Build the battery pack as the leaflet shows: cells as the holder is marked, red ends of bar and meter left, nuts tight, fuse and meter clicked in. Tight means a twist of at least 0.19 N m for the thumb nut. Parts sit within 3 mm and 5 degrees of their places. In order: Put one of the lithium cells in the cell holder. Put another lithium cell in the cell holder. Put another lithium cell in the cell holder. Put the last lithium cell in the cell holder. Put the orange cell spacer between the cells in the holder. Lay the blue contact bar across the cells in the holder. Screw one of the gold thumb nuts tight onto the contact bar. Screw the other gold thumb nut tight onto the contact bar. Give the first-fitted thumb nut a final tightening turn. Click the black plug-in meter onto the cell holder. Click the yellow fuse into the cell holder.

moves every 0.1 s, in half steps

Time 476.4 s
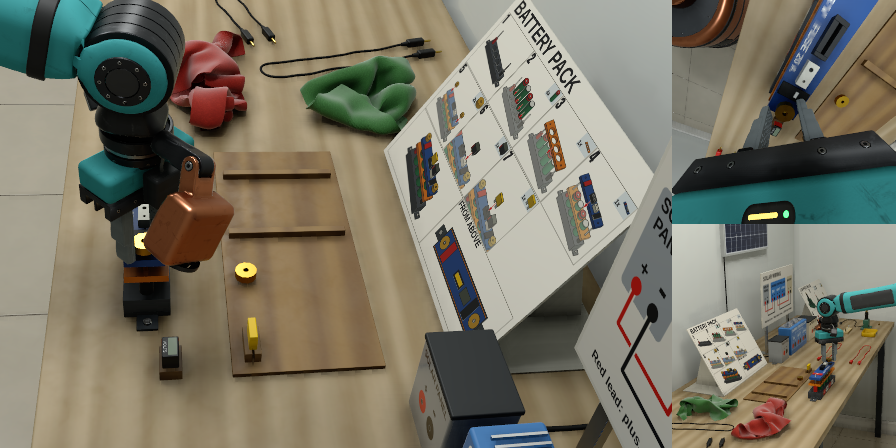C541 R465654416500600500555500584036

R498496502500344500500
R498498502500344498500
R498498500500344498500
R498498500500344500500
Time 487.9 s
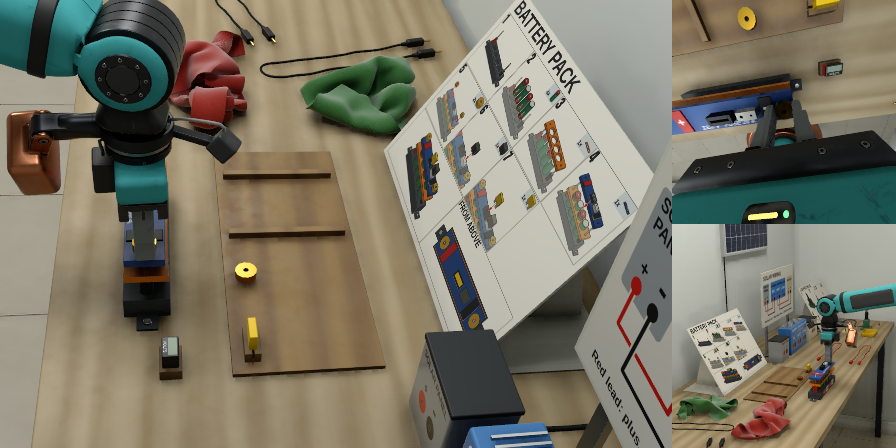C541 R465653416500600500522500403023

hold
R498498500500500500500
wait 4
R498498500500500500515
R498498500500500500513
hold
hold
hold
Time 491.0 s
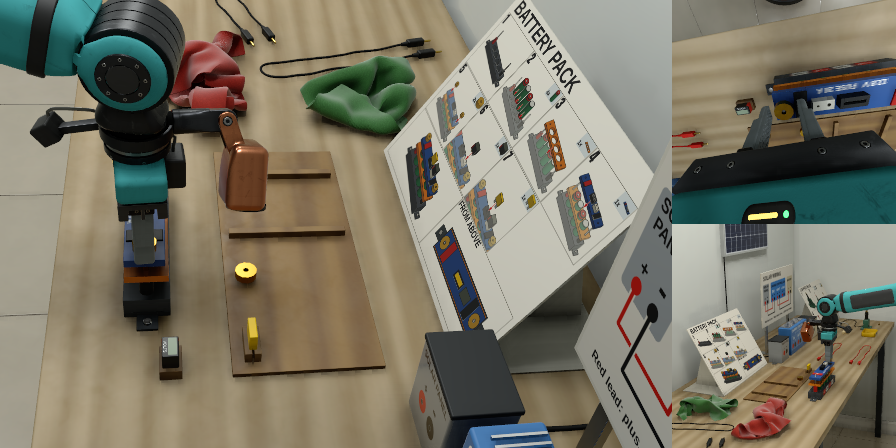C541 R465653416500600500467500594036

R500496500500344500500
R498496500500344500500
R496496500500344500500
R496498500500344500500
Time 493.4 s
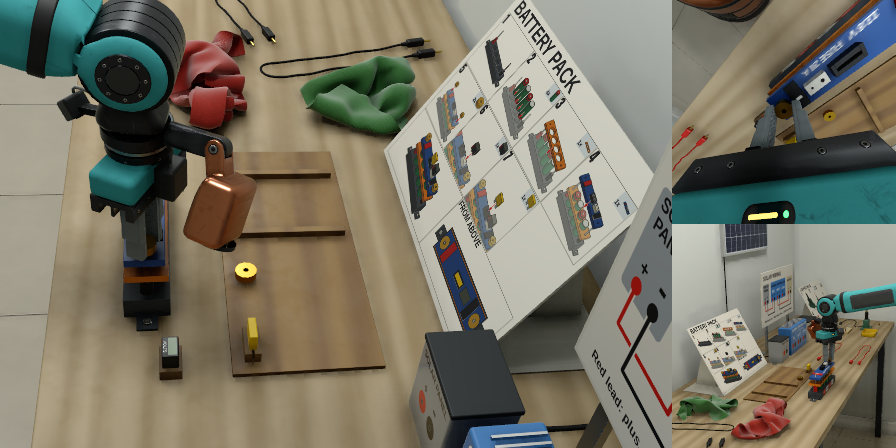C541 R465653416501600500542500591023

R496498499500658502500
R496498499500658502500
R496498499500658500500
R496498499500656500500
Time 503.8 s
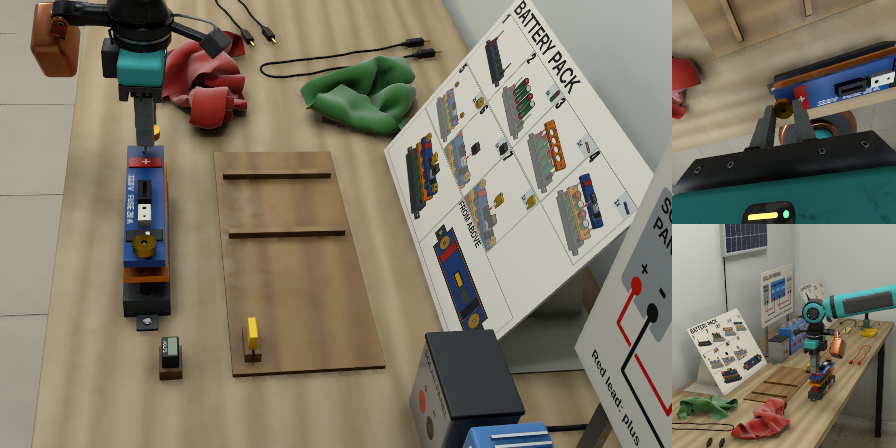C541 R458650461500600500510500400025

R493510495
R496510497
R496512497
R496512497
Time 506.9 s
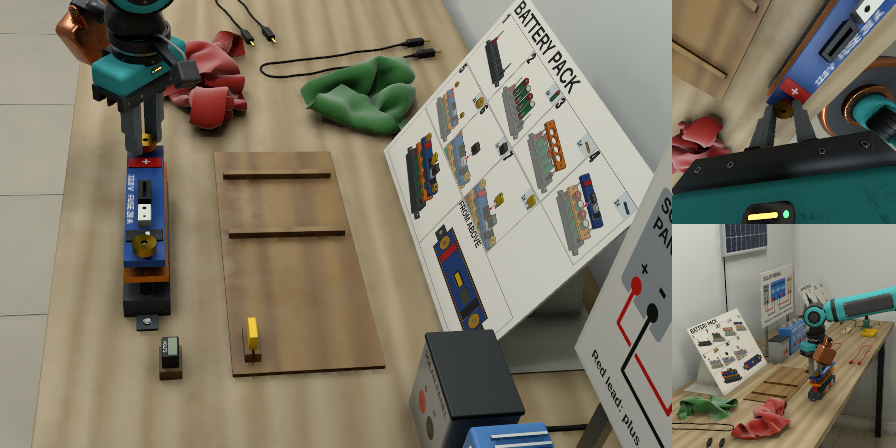C541 R457653461500600500440500420025

R502504498498660500500
R502504498498660500500
R502504498498660500500
R501504496498660500500
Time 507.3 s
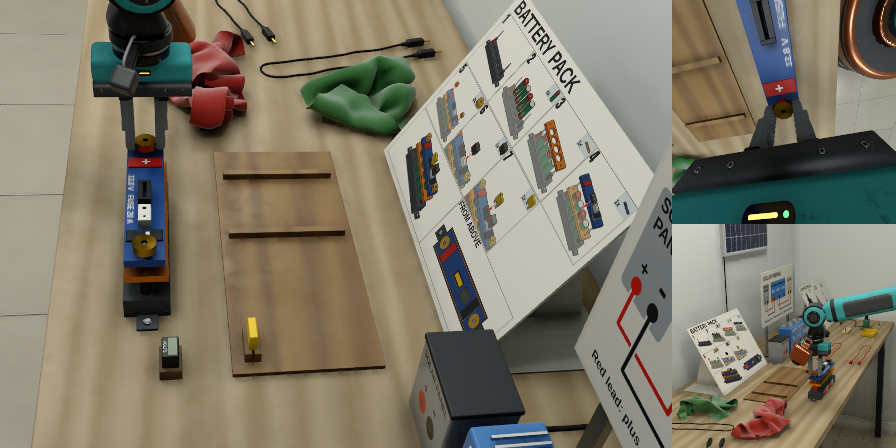C541 R457653461500600500402500481025

R501504496498662500500
R501504496498662500500
R499504494498662500500
R499504494498660500500
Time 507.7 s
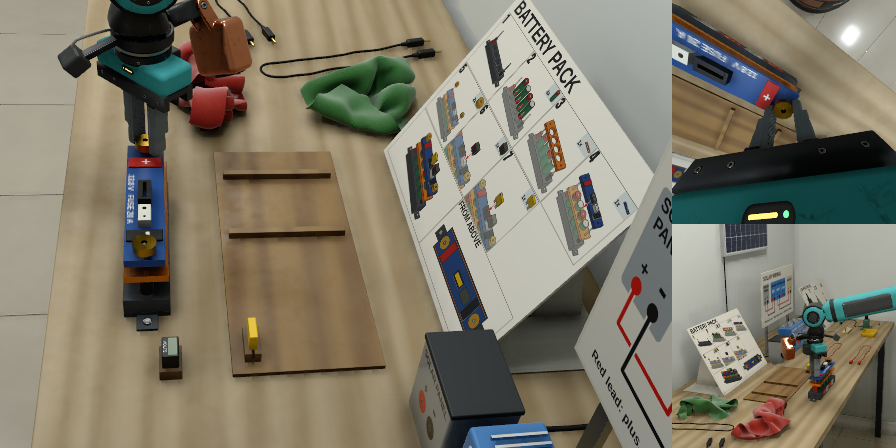C541 R458653461500600500427499568024

R499504494498660500500
R497504494498660502500
R497504494498660502500
R495504495498660502500
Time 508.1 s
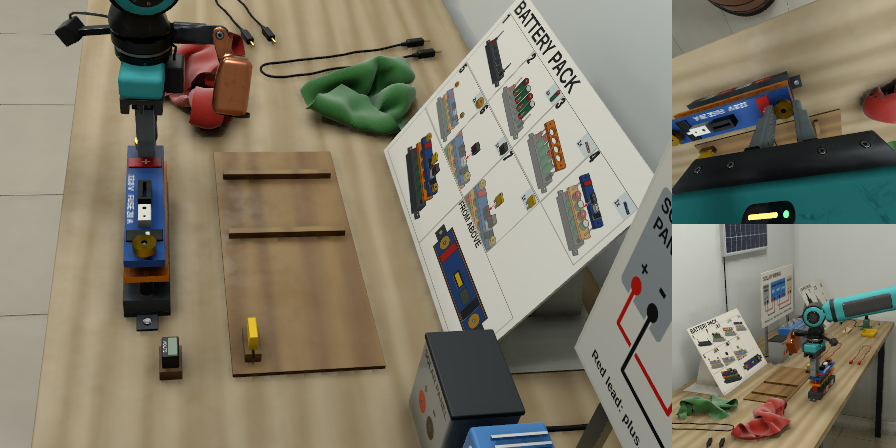C541 R458653461500600501491499600024

R495504495498660500500
R496504497498660500500
R494504497498660502500
R494504497500660502500
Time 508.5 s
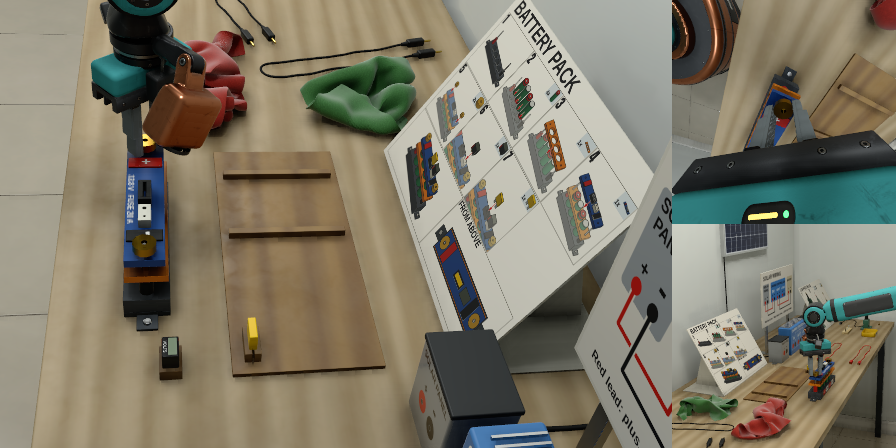C541 R458654460500600500574500567024

R494504499500662502500
R494504499500662502500
R494502501500660502500
R494502501500660502500
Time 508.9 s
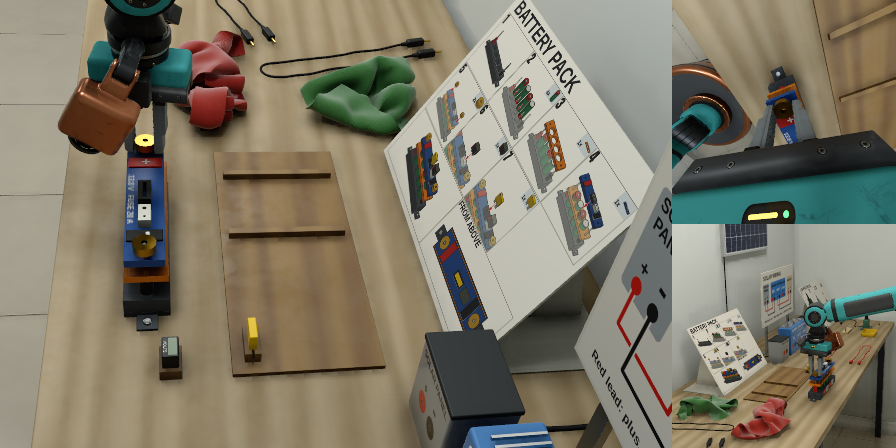C541 R458654460500600500599500489024

R494502501500660502500
R494502503500654502500
R496502500500614502500
R496502500500568502500
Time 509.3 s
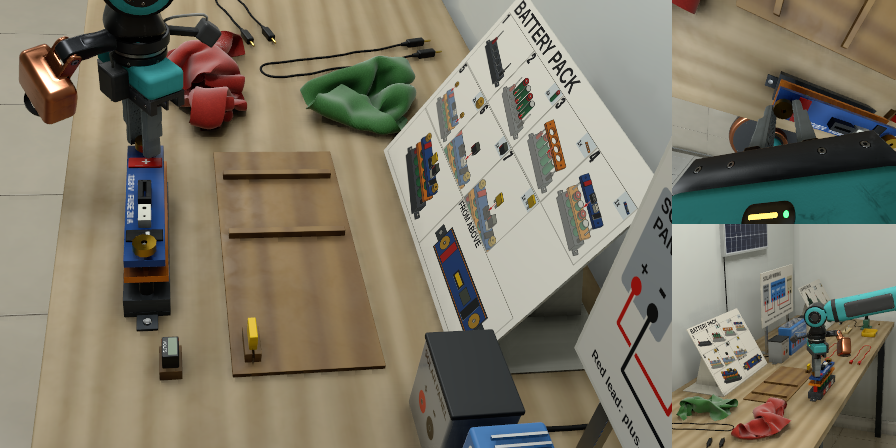C541 R457654460500600500563500422024

hold
hold
hold
hold
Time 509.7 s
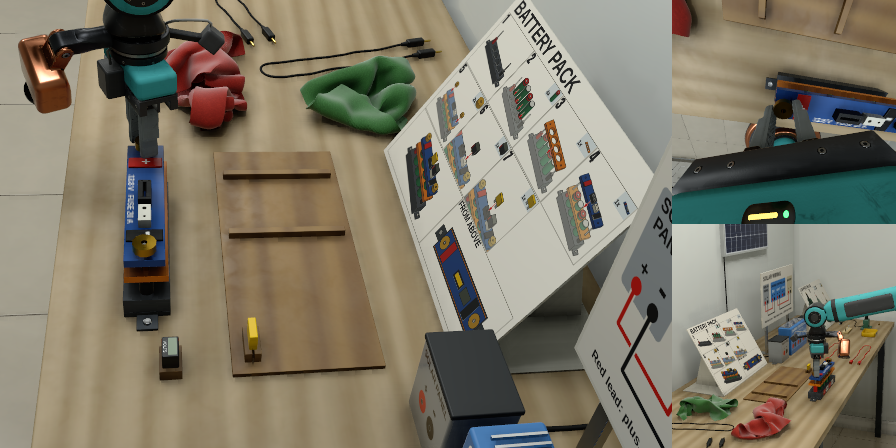C541 R457654460500600500552500415024

R498498500500500500500
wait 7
R498498500500500500515
R498498500500500500512
hold
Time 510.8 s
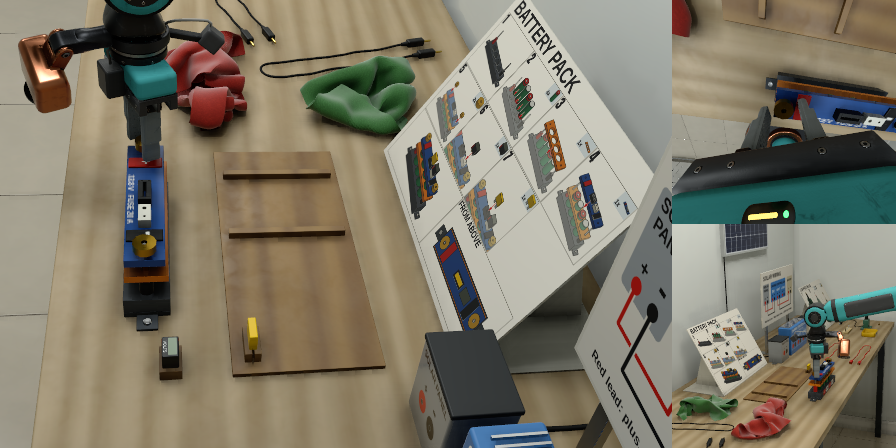C541 R457654460500600500552500415039

hold
hold
R498498498500474500500
R498502498500430502500
R498502498502388502500
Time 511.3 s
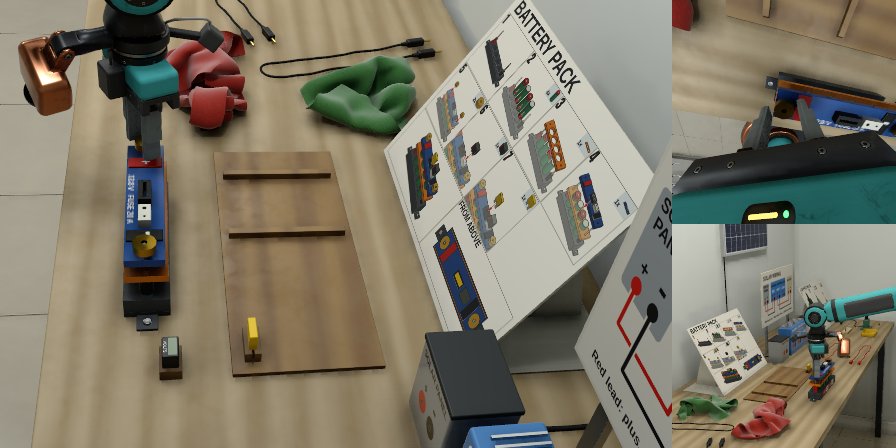C541 R457654460500600500561500421036

R498502498502362500500
R498500498502352500500
R498498498500348498500
R498498498500348498500
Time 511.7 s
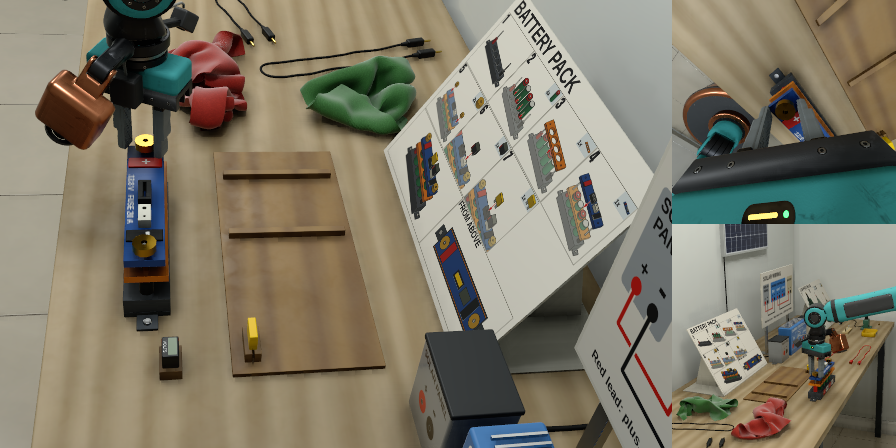C541 R457654460499600501598501482036

R498498498500346498500
R498498498500346500500
R498498500500346500500
R498498500500346500500
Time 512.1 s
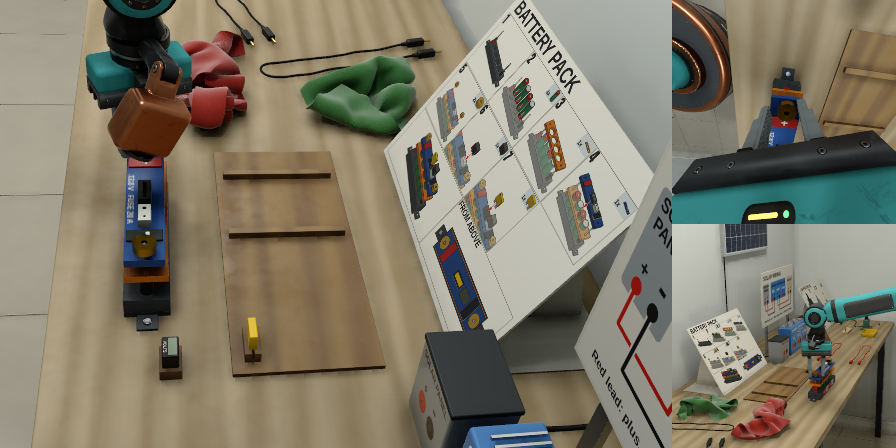C541 R457654460499600500581501559036

R498498500502346500500
R498498498502346500500
R498498498502346500500
R498498498502348498500
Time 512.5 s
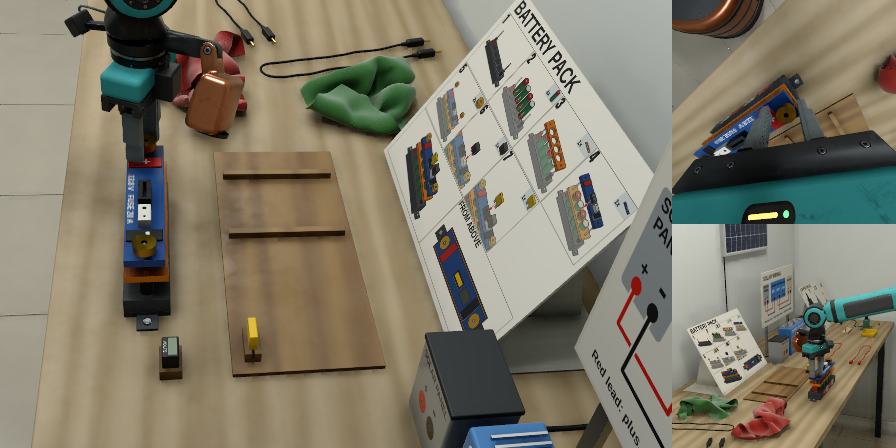C541 R457654460499600500514500599036

R498498498502348498500
R498496498502348500500
R498496500502346500500
R498496500502346500500
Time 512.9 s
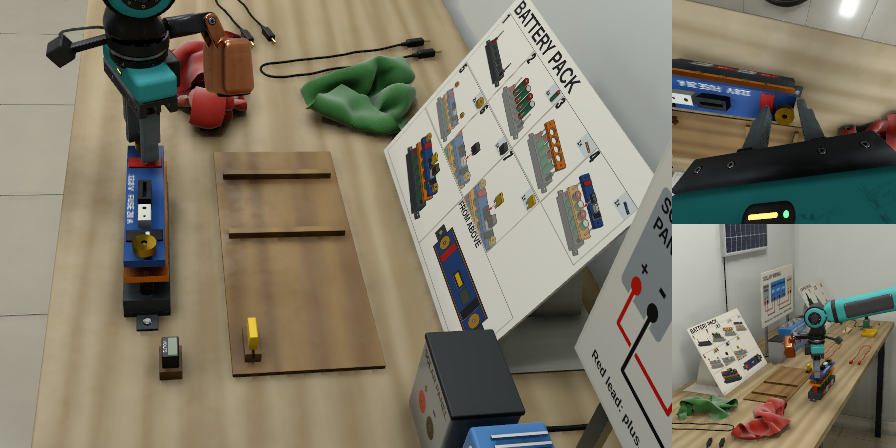C541 R457654460499600500438500579036

R498498500502346500500
R498498500502346500500
R498498500500346500500
R498498500500346500500
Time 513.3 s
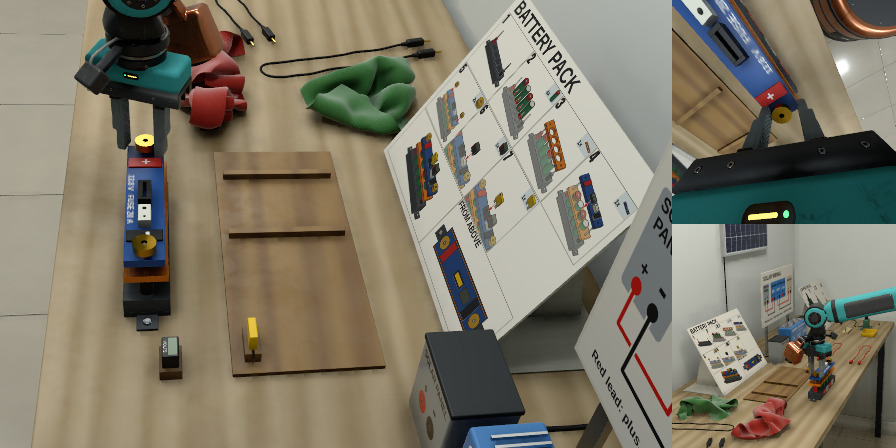C541 R457654460500600500400499510036

R498498498500346500500
R500498498502346500500
R500496498502346500500
R500496498500348500500
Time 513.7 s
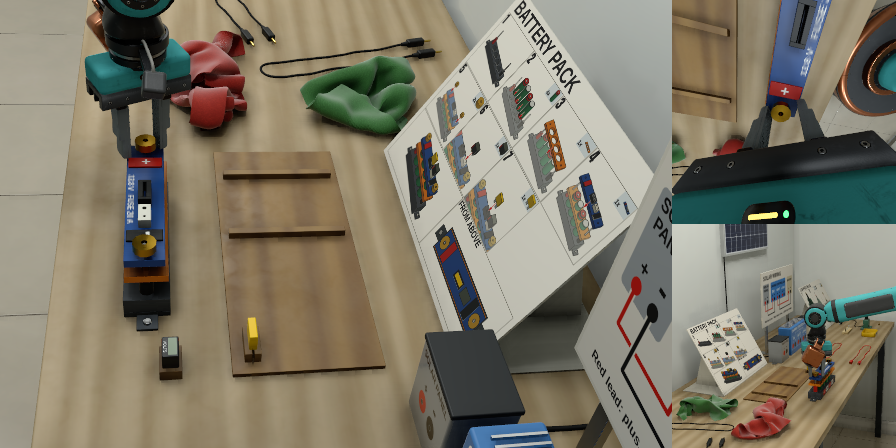C541 R457654460500600500418500443036

R500496500500364500500
R502498500500404500500
R502498502500446500464
hold
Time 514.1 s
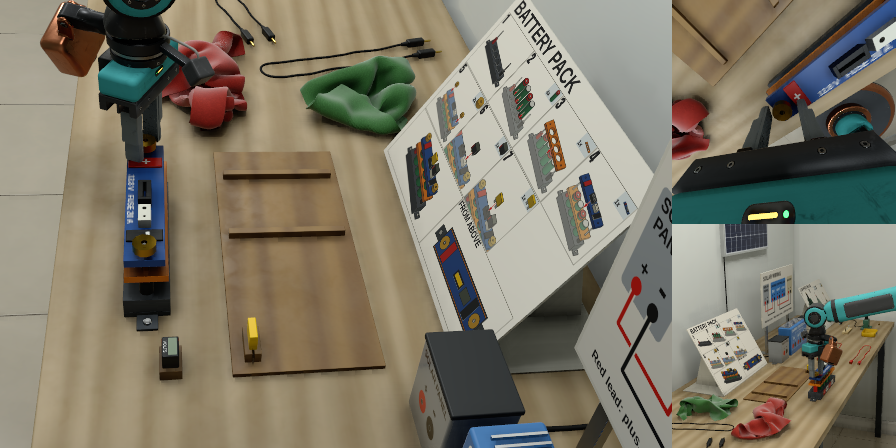C541 R457654460500600500473500404036

hold
hold
R498498498500518500500
R498498498500560500500
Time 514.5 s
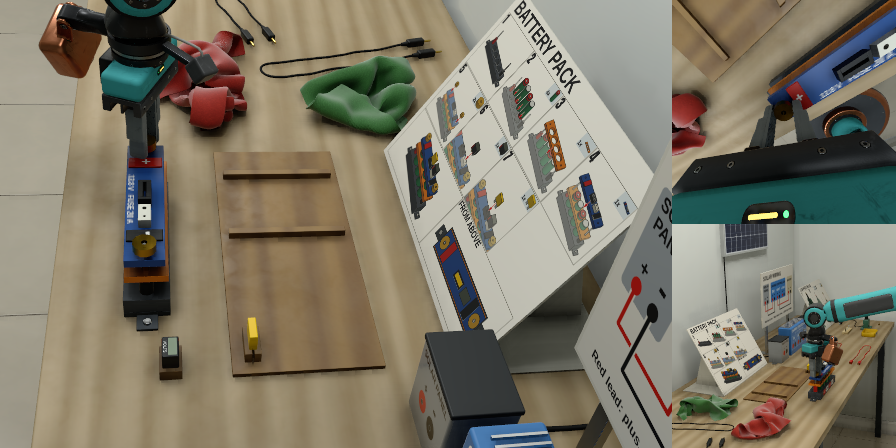C541 R457654461500600500476500403024

R498498500498602500500
R498498500498632500500
R498498500500646500500
R498500498500652500500
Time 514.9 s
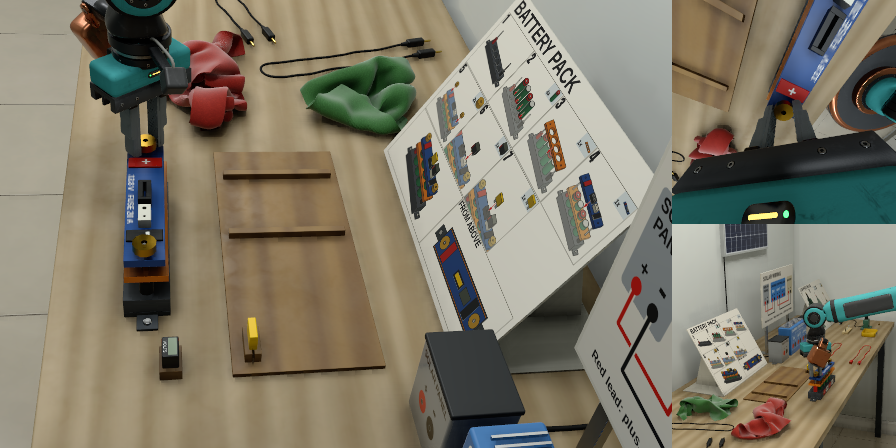C541 R457654461500600500426500433024

R498500498500652500500
R498498498500654500500
R498498498500654502500
R496498499500654502500
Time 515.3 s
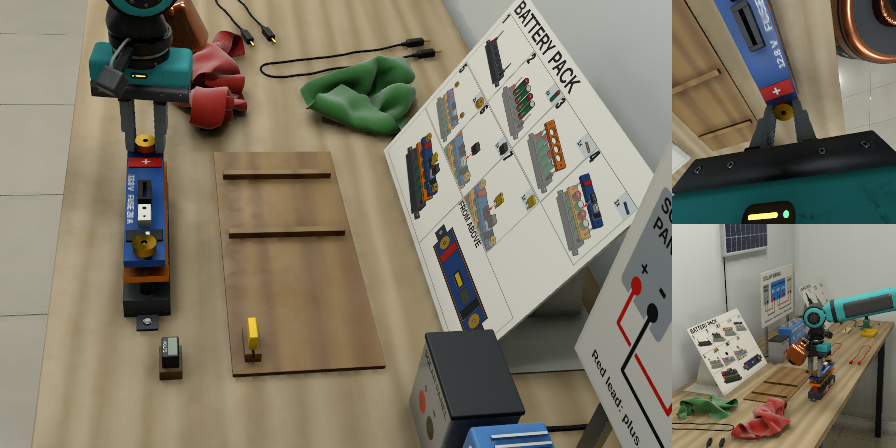C541 R458654461500600500400500506024

R496498499500654502500
R496500497498654502500
R496500497498654502500
R496500497498654502500
